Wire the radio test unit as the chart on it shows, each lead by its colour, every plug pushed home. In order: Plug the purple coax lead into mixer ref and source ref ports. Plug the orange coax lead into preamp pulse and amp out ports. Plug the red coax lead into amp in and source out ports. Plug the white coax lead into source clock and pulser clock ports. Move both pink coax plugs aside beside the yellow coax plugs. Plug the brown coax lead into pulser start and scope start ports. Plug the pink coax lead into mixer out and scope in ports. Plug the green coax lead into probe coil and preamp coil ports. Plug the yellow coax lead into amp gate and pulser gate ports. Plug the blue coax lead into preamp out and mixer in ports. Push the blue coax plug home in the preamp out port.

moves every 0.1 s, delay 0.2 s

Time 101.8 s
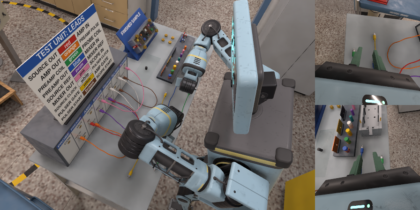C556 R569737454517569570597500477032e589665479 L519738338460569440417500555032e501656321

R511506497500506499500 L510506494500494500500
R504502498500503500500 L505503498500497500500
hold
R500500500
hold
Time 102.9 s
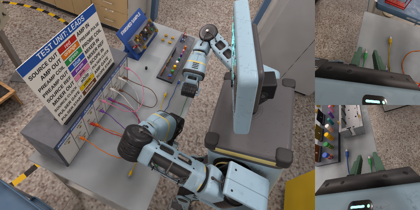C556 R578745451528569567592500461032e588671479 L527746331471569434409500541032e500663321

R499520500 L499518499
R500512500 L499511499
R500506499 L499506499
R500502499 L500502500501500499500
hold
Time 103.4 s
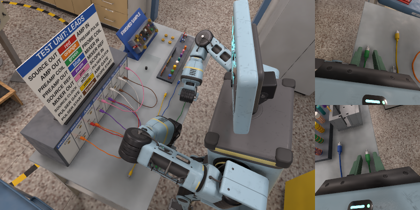C556 R579756451528569566592499462032e585678477 L526756331471569434409500541032e500671323

hold
R500500500500500500468 L500500500500500500468
hold
hold
hold
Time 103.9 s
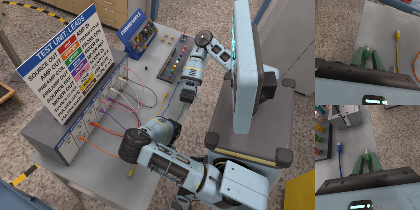C556 R579756451528569566592500462016e585678477 L526756331471570434409501541021e500671322

hold
hold
R500493499 L500493500
R499484498 L500485500
R499470497 L500471501
R498460496e502473502 L500460501
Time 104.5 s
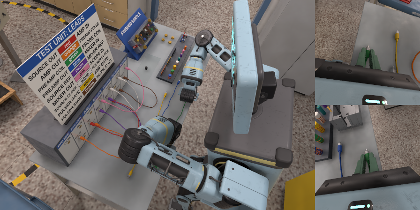C556 R578754450528569566592500462013e585678477 L526754331471570434409500541013e500670322

R492455493e492459494 L495455498e500464487
R485456489e483451485 L487458493
R475463482e474452475 L476465485
R468471476e470462469 L469473479
R462475471e468466463 L463475475
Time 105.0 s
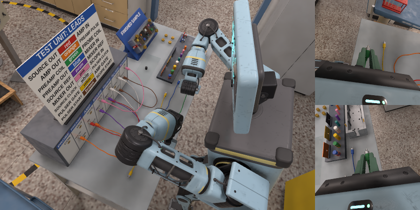C556 R574733447527570566593500462013e583661475 L522734329471570435409500541013e499655315

R460478470e471471462 L461476473
R460479470e475477464 L461476472
R461479471e479476462 L462475474
R464481474e483481466 L466478476
R469483477e486489473 L472483478
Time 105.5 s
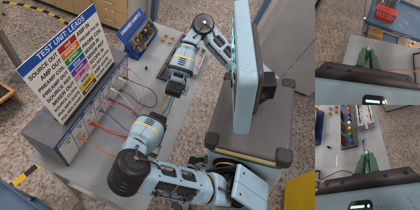C556 R553720432528569566592499462013e567643457 L502720316472570434409501540013e497643291

R479490484e491494481 L481490485
R487494491e495494487 L490494491
R494496496e498495491 L496496497
hold
R500501500
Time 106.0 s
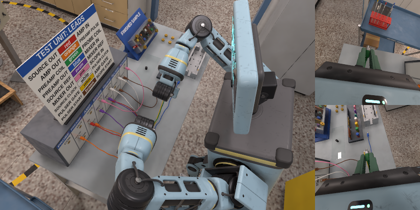C556 R540713423528569566592500462013e560637444 L491713308471570434409500541013e500639276

hold
hold
hold
B500501500
B500506500
B500512500
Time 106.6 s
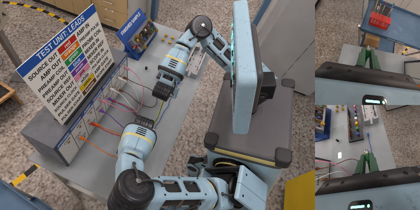C556 R540713423528569566592500462013e560636443 L491714308471570434409500541013e500639276

B500514500
B500511500
hold
hold
hold
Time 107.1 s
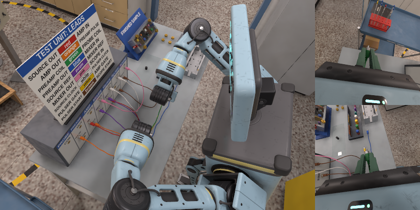C556 R538713417528569567592500462013e558636438 L488714302471570434409501541013e498639271

hold
hold
hold
hold
hold
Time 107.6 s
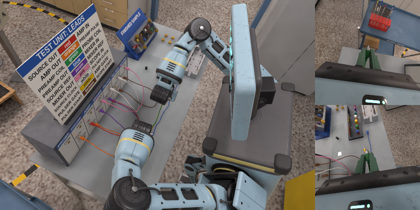C556 R538713418528569566592500462013e558636438 L489714303471570434409501541013e498639271

R497501498500498501500 L498500501500502500500
R491501495500496501500 L495500500500504500500
R483503490499492502500 L490498500500508500500
R475504486498488503500 L485497501500512500500
R470505483498485504500 L480496503500515500500
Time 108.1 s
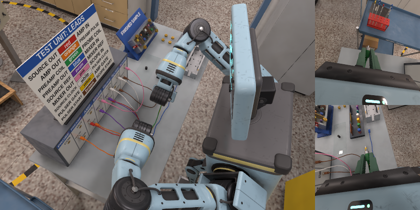C556 R535714417524570567594500466013e557636437 L487714303468569435410501544013e498639271

R466505480498483505500 L478495503500517500500
R464505477498482506500 L477494503500518500500
R463504476497482506500 L476494504500519501500
R464504476497481505500 L476494504500519501500
R464504478498481505500e495500485 L477494504500519500500
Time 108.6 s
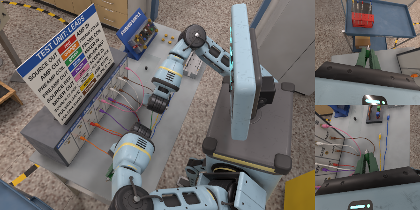C556 R518716407498573568600508494013e552639429 L476711305451570447427501569013e499638266

R464505476498482506500 L477495504500519500500e505505479
R464505475497482506500 L477495503500518500500e504511475
R464506474497481505500 L478496503500518500500e504515474
R464504474498481505500 L478494504501518501500e505517475
R464505475498482505500 L479496505500519500500e506514476
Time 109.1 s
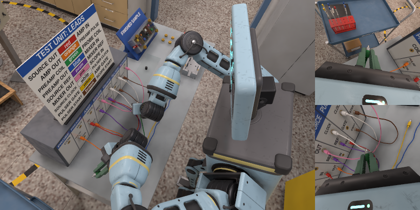C556 R498719394469574560595518527013e548641422 L464708308436569467455501589013e502640256

R463504475497482506500 L479495507500519500500e506513479
R464503476497481506500 L480498511501519500500e504516483
R466503476497481505500 L482502515501518500500
R468503478497482505500 L484504520500518501500
R469503479497482506500 L486506525500519501500
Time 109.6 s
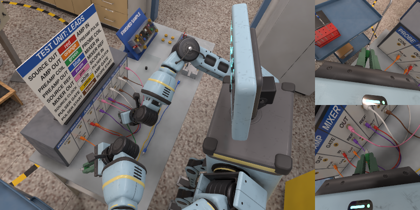C556 R479721381445572542578528556013e545645417 L453707312429570491488501599013e504648244

R469505482498482506500 L488510531500519500500
R468504483498481505500 L489512534500518500500
R469506483497482505500 L489512534500518500500
R472508484497484505500 L490512532501517500500
R477514484498487504500 L490511526501513500500
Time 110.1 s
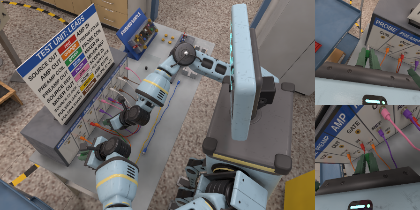C556 R461723371428567518553536577013e543651416 L446711327430569515522501598013e502651246

R481519484499490503500 L491509518500509500500e495500510
R485526485 L491508510500505500500
R488530486499498501500e494531485 L492507505
R490532487e496536487 L493508503
R492529489e497533486 L493507503
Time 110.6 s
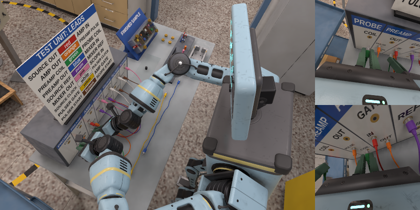C556 R450733363423563503536540584013e541662412 L441716338433569528539501592013e498653252

R494520492 L494504503
R497514495 L496503501
R498506497 L498500500
hold
hold
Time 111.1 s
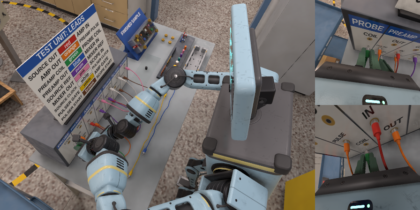C556 R447744359422563502536541584013e539675406 L438719339433569528539501592013e497654255

hold
R497501503 L497501502
R494502504e500508501 L493502504
R492502504e501511501 L491501504
R492502504e501510500 L491500503
R492500504 L492499503
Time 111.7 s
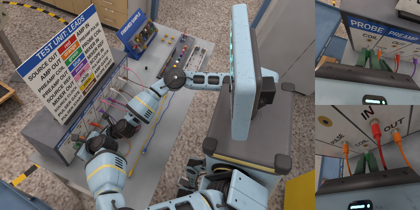C556 R445745359422563502536541584013e539677405 L436720340433569528539501592013e496655256

R493502503 L493500503
R491499503 L492499504
R489499505 L491499505
R487500507 L489499505
R486500507 L488499506
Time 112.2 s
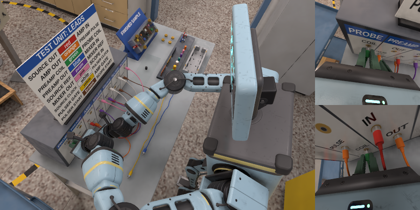C556 R441745361423563502536541584013e539681404 L433719342433570527539501592013e495655259

R488500506 L489499505501501501500
R490500506
R494500504 L497499502
R497501503 L501499501
R498501502 L501499500
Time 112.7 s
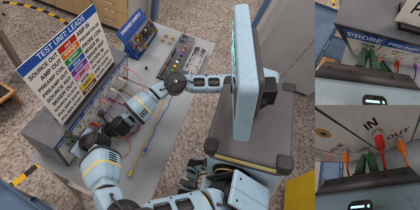C556 R440745361423564501536541584013e539682403 L431719342434570527539501592013e495655261

L501499501
hold
hold
R499501502 L501500501
R501501501
hold
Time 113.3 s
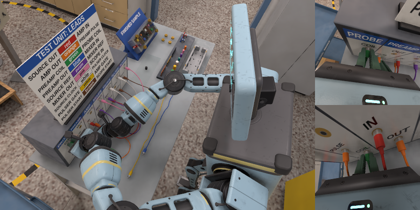C556 R440745361423563502536541584013e539681404 L431719342434569528539501592013e495655260

hold
R501501501500501499514 L501500501500500500515
R501501501500501499509 L501500501500500500509
hold
hold
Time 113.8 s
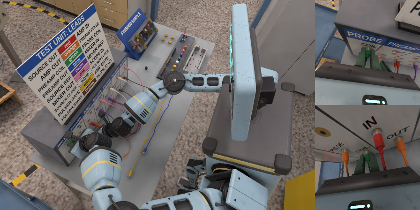C556 R440745361422563502536541584022e539681404 L431719343433569528539500592022e495655260

R501499499 L500500499
R505495500 L502498499
R511490501 L506494498
R521481501 L512487495
R529474501 L518482492
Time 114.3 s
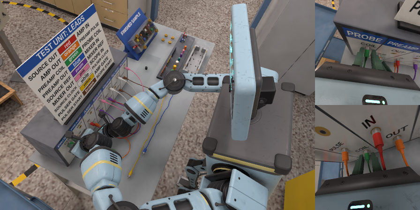C556 R441745361423563503536541584022e539680405 L432719343433569528539500592022e495655260

R533468503 L525478489e511485482
R534467507501501499500 L530478487500498499500
R534470513501505498500 L530481487500495499500
R533477519501508498500 L527487489499492500500
R531486527501511497500 L524497491499488500500
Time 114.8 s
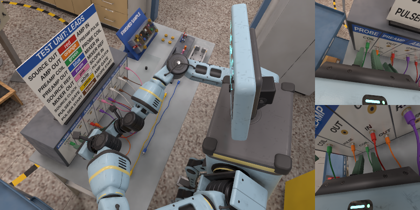C556 R456731362423563503537541584022e541666418 L442709338433569528538500592022e500649251

R530493533502514496510 L521504493500485500510
R530498537503516495500 L519510494500482500500
R531501538503517494500e507488513 L518512494500481500500
R533503540502518494500 L518513494500481500500
R534504540502519495500 L519513493500481500500
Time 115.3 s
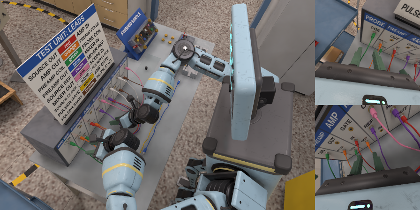C556 R474723376429567521556536575032e546656428 L455708332429569511516500599032e500648253

R535504540503519495500 L519513493499481500500e492499525
R535504540503518494500 L518513493499481499500
R534504540503518494500 L518512493500480500500
R534505540503518494500 L519513493500480500500
R534503540503518495500 L520512493500481500500
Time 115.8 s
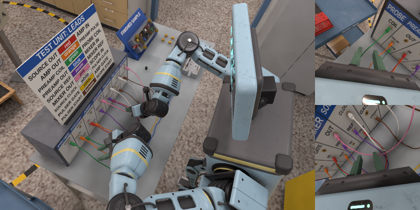C556 R492725396446572544580527554032e551652437 L465715328429569486481500598032e496648265

R535502539502519495500 L520513493500481499500
R533503538502519494500 L521514493500481500500e495507520
R531504537503518494500e511499517 L521514493500481500500e498499525
R530508535503518494500 L521515494499481500500e498500525
R530510532503518495500 L520515496500481500500e499501524
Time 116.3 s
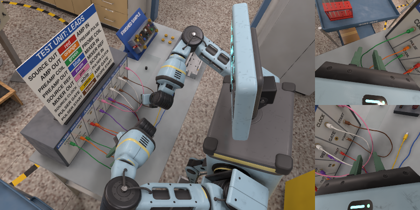C556 R511726416470574560595517526032e557653447 L475722324439569462447500585032e493652276

R531517528502518495500 L520519497500481499500e499505524
R529519526502518495500 L519520498500481499500e498511519
R528520526503518495500 L521521498500481500500e497518516
R527519526503517495500 L521521499500481500500e498514517
R524517523502515495500 L519519500500483500500e500507518
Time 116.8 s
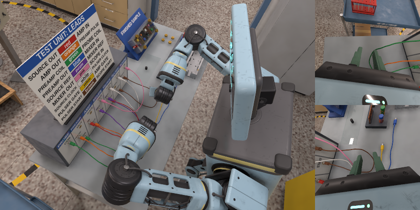C556 R527733433499573568600508494032e562656454 L486731322456569443421501561032e492654289

R521514518501513496500 L516516501500486500500e501505515
R515510512501509497500 L510512501500490500500e500508508
R509507508501506498500 L506509501500494500500
hold
R501501501 L500501500501499500500
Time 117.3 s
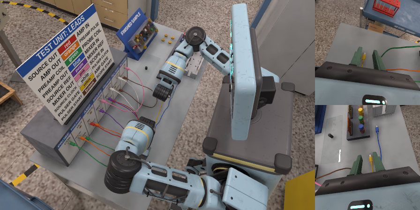C556 R540741443522570568595500469032e566663460 L495740322474569433407500537032e492660296

hold
L500500500
R500501500 L500501500
R500506501 L500506500500501500500
R501513502 L499513500500502500500
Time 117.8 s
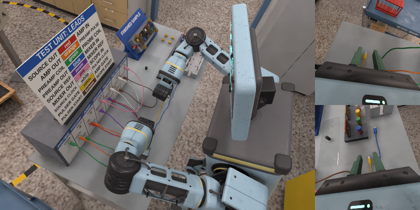C556 R541742444524569568594500466032e566663460 L496742322476569432406500534032e492661296

R502522502 L499523501500503500500
R502527502 L500530502500504500500
R501525502 L500527502
R500517500 L499519501
R500510500 L500512500
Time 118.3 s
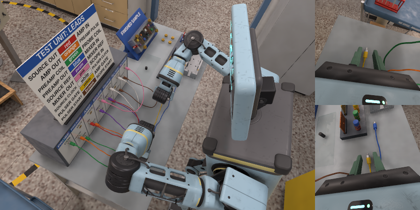C556 R541751445524569568594500466032e565669460 L496751322473569433407500538032e492667299

R500505500 L501507500
R500502500
hold
hold
R499500500500500500468 L500502500500500499468
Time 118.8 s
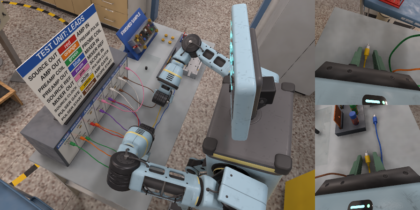C556 R541756445524569568594500466032e564672459 L495756322472569433408500539032e492671300

hold
hold
hold
hold
hold
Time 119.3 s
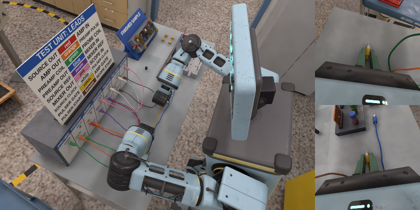C556 R541756445524569568594500466013e564672459 L495756323472569433408501539013e492671301

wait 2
R500496500500498500500 L502497500500502500500
R499490499500495500500 L502491500500505500500
R497481499501490499500 L498481502501510500500
R495474499501486499500 L496475504500515500500
R490470497501483498500 L493471509500518500500
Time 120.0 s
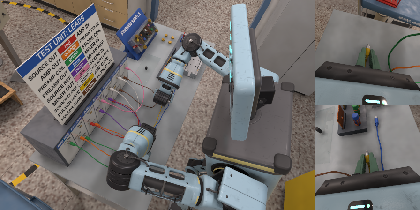C556 R541753445521569569596500471012e564671459 L495754323469569435410500544013e492670301

R483470495501482498500 L490469514500519500500
R476471493501482498500 L486469518500519500500e505470501
R472472492501482498500 L484471521499519500500
R471473491501482498500e499476493 L481472524499519500500
R471474491501482499500e500477493 L479471525500519500500
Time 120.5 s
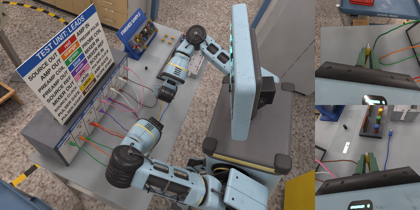C556 R532738443500568574600497503012e565659458 L490738329449569449430500571013e493656299

R470475490501481499500e501478493 L478470523501519500500
R470476489501481498500 L479470521500519500500
R470475490501482498500 L480469522500520500500
R471475491500482499500 L480470523500520500500
R472475490500482499500 L481472524500519500500
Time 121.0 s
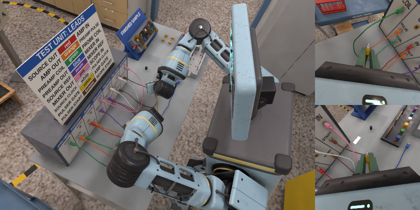C556 R516724438477567571593493537012e565648454 L480722342435569470459501591013e497644297

R472477489501482499500 L483475525500519500500
R470481488501482498500 L483481525501519500500
R469486488501481498500 L484489525501520500500
R469492489500481499500 L483497527500520500500
R470498491500482499500 L483503529500519501500
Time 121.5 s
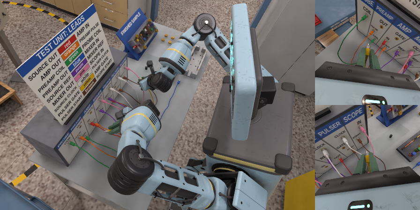C556 R500712432457567560575489565012e567640453 L471709356428570495494501600013e499636291

R470501491501482498500 L484509529500519500500
R470504491501482498500 L486514528500519500500
R472508491500484499500 L485514526501517500500e496511504
R477514494500487500500 L485513523501514500500
R483523499500491500500e493513499 L486510517500509500500
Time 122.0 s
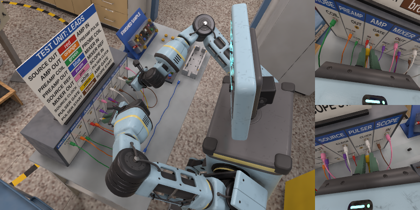C556 R484712428442568544549486586012e566641453 L463713371431569520529501596013e497640290

R488530503500495500500 L487508511500504500500
R492532505 L488509507
R494531506 L489509505
R496523505 L492506503
R498516505 L494504502
